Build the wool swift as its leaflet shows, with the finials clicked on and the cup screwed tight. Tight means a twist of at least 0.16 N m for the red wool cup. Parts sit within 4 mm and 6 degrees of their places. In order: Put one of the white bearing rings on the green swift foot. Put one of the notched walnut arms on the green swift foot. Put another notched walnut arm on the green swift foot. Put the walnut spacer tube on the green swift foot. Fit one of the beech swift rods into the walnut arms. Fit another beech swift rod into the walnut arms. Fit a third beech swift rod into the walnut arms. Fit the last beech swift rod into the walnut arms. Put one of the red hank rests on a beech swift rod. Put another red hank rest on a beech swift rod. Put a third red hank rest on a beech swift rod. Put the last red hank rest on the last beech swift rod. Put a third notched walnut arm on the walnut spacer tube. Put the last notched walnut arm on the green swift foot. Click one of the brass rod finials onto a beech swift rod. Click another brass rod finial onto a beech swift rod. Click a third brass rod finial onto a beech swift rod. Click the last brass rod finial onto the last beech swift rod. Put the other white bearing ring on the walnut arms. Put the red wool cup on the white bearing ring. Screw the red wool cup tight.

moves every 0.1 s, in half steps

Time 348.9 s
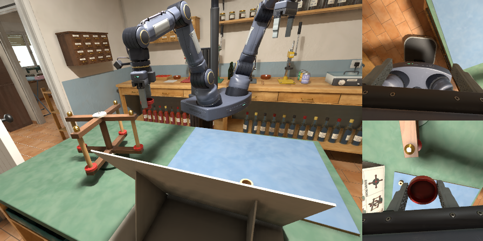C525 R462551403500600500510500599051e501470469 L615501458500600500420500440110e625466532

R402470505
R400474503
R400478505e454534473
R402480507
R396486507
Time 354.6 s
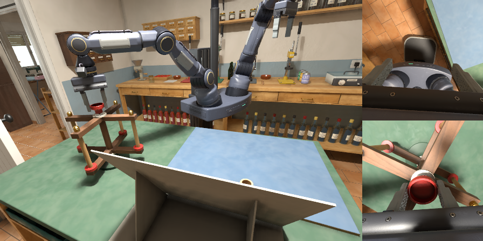C525 R414553405500600499405500469051e482495444 L615501458500600500420500440110e625466532

R499498508500604500500
R499498508500602502500
R499498508502602500500
R500498506502602500500
R500498506502598500500
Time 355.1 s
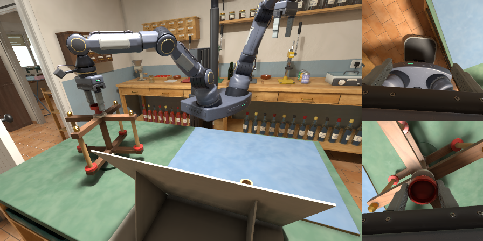C525 R414553405500600499420500560051e484496442 L615501458500600500420500440110e625466532

R500498506500560500500
R500498506500520500500
hold
hold
R502498506500500500514
R502498506500500500509
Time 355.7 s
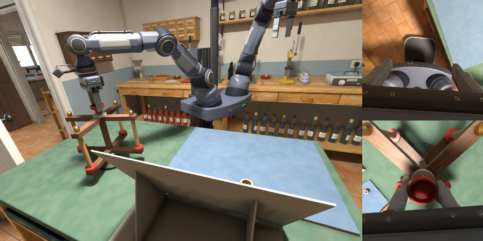C525 R414553405499600499432500574051e484496441 L615501458500600500420500440110e625466532

hold
R500498504500498500500
hold
hold
R502498502500492500500
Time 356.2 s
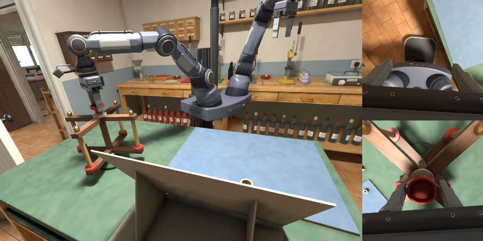C525 R414554405500600500432500573060e484496441 L615501458500600500420500440110e625466532

R502498504500456500500
R500496504500418500500
R500498504500400500500
R500500502500396500500
R500500504500396500500
